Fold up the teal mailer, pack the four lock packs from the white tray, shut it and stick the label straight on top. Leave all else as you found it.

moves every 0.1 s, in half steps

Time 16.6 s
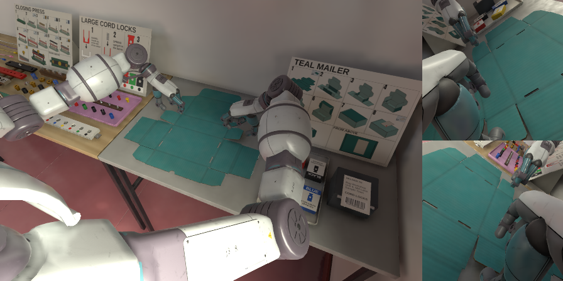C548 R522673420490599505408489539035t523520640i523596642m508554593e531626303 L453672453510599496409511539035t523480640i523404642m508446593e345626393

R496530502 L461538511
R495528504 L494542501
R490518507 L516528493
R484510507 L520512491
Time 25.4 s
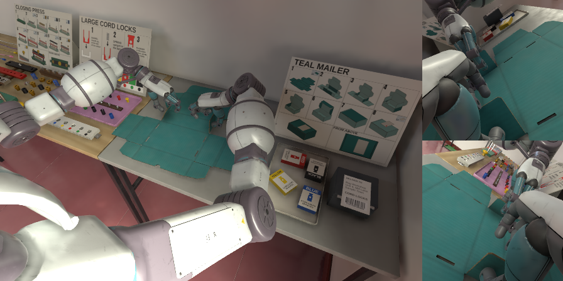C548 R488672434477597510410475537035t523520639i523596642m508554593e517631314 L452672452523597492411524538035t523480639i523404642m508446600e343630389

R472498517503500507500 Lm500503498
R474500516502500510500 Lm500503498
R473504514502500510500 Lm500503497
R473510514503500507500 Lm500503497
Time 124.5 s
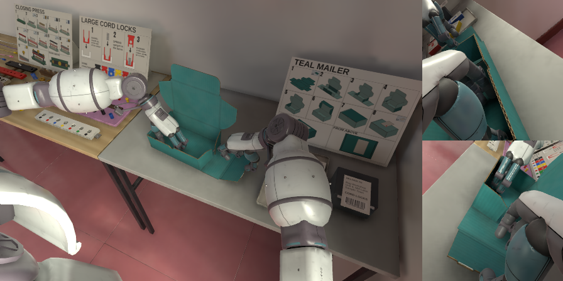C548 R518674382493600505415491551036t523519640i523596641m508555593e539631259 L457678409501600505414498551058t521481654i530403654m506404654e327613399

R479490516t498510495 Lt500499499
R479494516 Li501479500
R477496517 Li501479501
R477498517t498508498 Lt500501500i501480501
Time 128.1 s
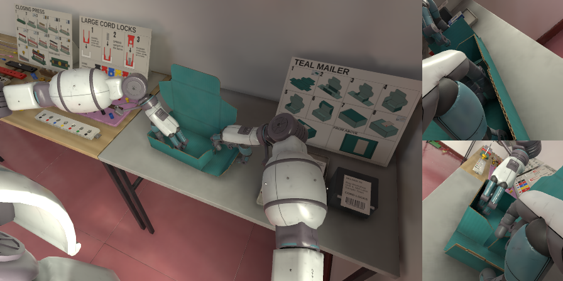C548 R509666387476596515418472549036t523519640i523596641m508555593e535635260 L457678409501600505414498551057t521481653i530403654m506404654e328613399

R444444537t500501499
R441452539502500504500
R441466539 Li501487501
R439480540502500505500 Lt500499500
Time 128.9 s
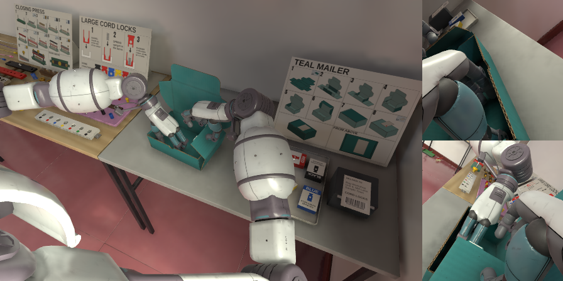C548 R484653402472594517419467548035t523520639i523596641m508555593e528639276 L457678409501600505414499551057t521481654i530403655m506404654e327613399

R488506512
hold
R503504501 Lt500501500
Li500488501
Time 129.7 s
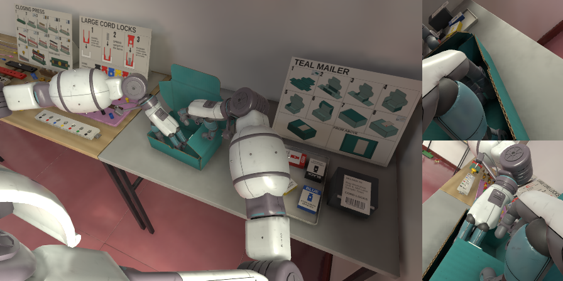C548 R482652403471594517419466548035t523520640i523596641m508555593e528639277 L457678409501600505414499551056t521480653i530403655m506404654e327613399

R522412490502500504500 Li501488501
R542426475503500507500
R565458459505500511500t499500500 Lt500501500i501489501
R582490447506500513500
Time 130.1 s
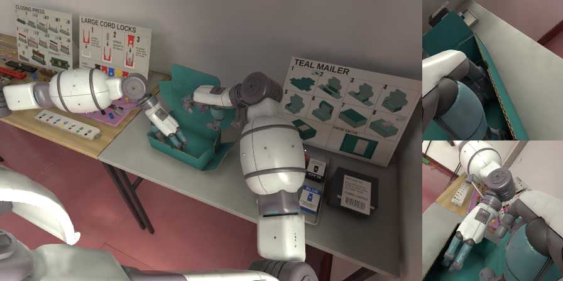C548 R489636398468592520421462547035t524520640i523596641m508555593e533635274 L457678409501600505414499551056t521480653i530403655m506404654e328613399

R590510441506500515500
R590512441508500514500
R588514442506498515500
R590516441506498515500
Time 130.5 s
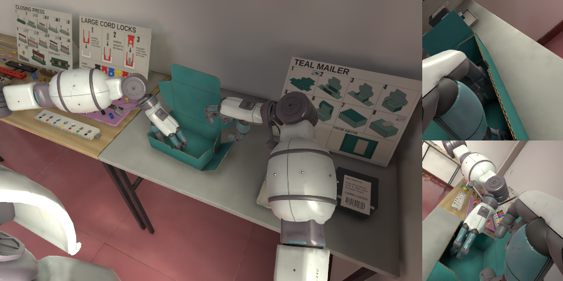C548 R506637386459588525425452545035t523520640i523596641m508555593e535635259 L457678409502600505414499551056t521480653i530403655m506404654e327613399

R590516441506500515500
R586516443506500515500
R558512464
R527510486 Li500489501
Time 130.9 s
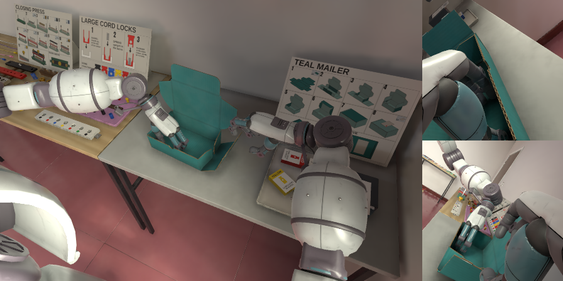C548 R522639375451582530430443542035t523520640i523596641m508555593e536634249 L457678409501600505414499551056t521480653i530404655m506404654e327613399

R505506502
hold
R503504503500500500500
Li501490501
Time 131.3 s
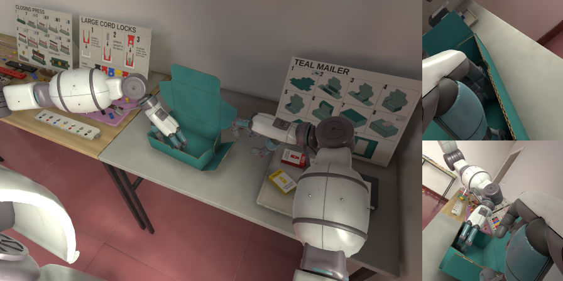C548 R522639375451582529429443542035t523520640i523596641m508555593e536634249 L457678409501600505414499551056t521480653i530404655m506404654e328613399

hold
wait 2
R502504504
R500506504
Lt500499500
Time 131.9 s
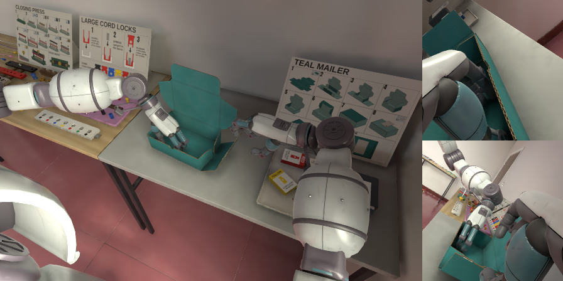C548 R522639375451582530429443542035t523520640i523596641m508555593e536634249 L457678409501600505414499551056t521480653i530404655m506404654e327613399

R502504504
Lt500500501
Lt500501500
Ri500501501 Lt500501500
Rt501494506i500508508m500500512
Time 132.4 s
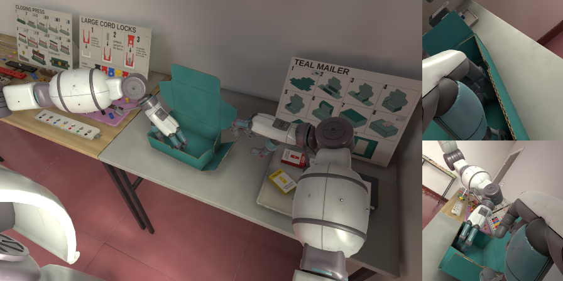C548 R522639375451582530429443542036t523519640i523597642m508555593e536634249 L457678409502600505414499551057t521481653i530404655m506404654e327613399

Rt501483512i502520513m498515539
Rt498474511i504527510m497541555 Lt500499500
Rt496475505i506519504m498565544
Rt499485500i505508500m500554520
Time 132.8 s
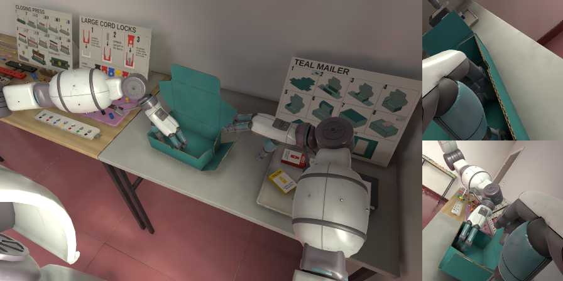C548 R522639375451582530429443542107t521490653i528626655m505607654e536634249 L457678409502600505414499551056t521480653i530404655m506404654e327613399

Rt500493499i503504499m500533504
Rm500515499
hold
R503504503t500503501i500496501m500495500
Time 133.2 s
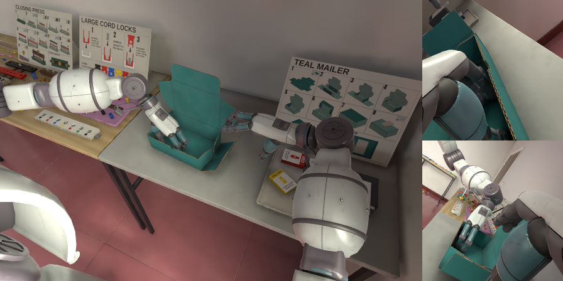C548 R522639375451582530429443542119t521486652i530629654m506629654e536634249 L457678409502600505414499551056t521480653i530404655m506404654e327613399

Rt500507501i500492501m500490500
R506506504t500510501i500490500m500488500
R507506506t500511501i500491500m500489500 Li501491501
R507506506t500510500i500491500m500489500
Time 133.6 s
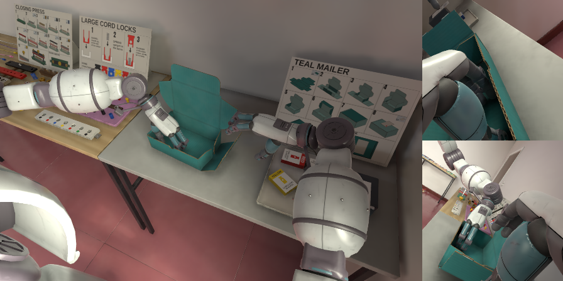C548 R523640375451582530430443542096t521498653i530616655m506614654e536634250 L457678409502600505414499551056t521480653i530404655m506404654e327613399

R506506504t500510500i500490500m500489500
R511526504501500502500t500510500i500489500m500489500
R518568505504500509500t500510500i500489500m500490500 Li500491501
R521604508506500513500t500511500i500490500m500490500
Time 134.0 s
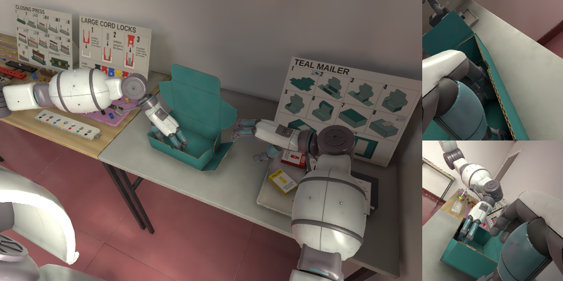C548 R525648375448579531432439541069t521511653i529602655m506600655e534636251 L457678409502600505414499551056t521480653i530404655m506404654e327613399

R517614510505500511500t500510500i500490500m500489500
R504594514504500505500t500510500i500490500m500489500
R486568517t500510500i500489500m500494500
R467536523t500510500i500495500m500495500e487512510
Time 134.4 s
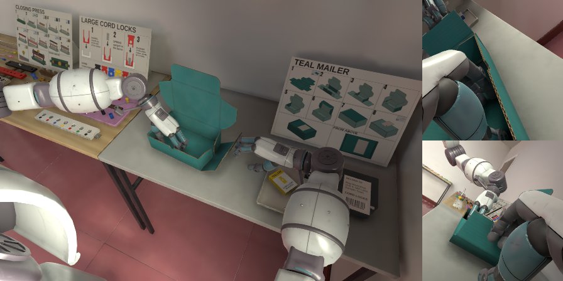C548 R524665378445576533434435539044t521524653i529589655m506589654e527643254 L457678409502600505414499551056t521480653i530404655m506404654e327613399

R456504530t500509500i500495500m500496500
R447482534t501506499i500494499m500496499 Li501491501
R446476537t502518496i500484497m500492498
R444482537t503530490i500478493m500489496
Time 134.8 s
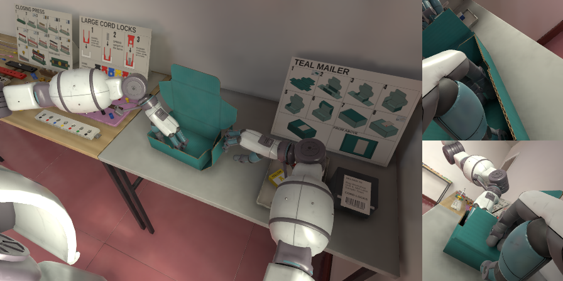C548 R513661385445577533434436539018t523540651i529576653m506580653e525644257 L457678409502600505414499551056t521480653i530404655m506404654e327613399

R444488537t499496501i500505501m500503501
R445494535m500508503
R449498533m500510504
R453504532498500496500
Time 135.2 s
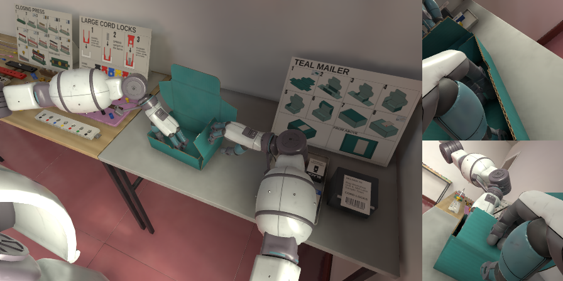C548 R502659391445577533434436539033t521532653i529584654m506586655e521647261 L457678409502600505414499551056t521480653i530404655m506404654e327613399

R455510531498500490500m500500499
R462516528496500482500m500499499
R470520522496502471500i501501500
R476522515499504463500m500499500
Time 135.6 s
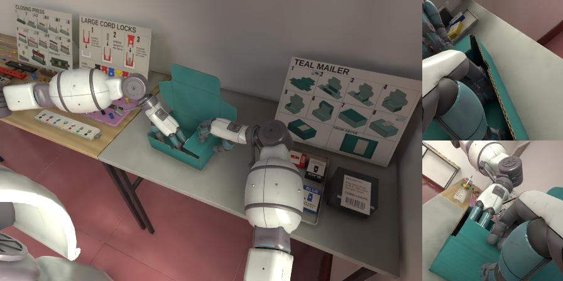C548 R495662396458586531425449541034t521531653i530585654m506586654e521647264 L457678409502600505414499551056t521480653i530404655m506404654e327613399

R482522510502504460500
R487522506505504461500
R491522504509506461500
R492528501513506464500i500499501
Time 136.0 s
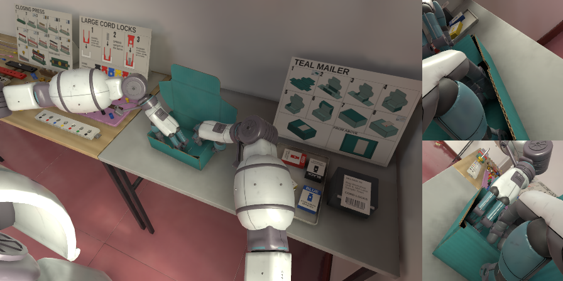C548 R493667397484592536415469542034t521531653i530586654m506585654e524645261 L457678409502600505414499551056t521480653i530404655m506404654e327613399

R494530501515506465500
R496534500518506466500i499499500
R497534499523506468500
R500532496522504475500i500497499m500497500
